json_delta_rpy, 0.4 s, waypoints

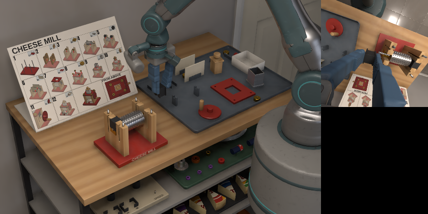R 438 271 186, 0 -1 -100, -7 100 -1, 26. Base. Camera -759 1073 1165, 67 -46 -59, -56 -83 1

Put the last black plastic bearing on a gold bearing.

{"arm": {"position": {"x": 0.3, "y": 65.5, "z": -4.5}, "rotation": {"roll": 0.4, "pitch": 0.1, "yaw": 0.1}, "grip": 0.00}, "base": {"forward": 0.0, "left": -0.2, "turn_left": 0.0}}
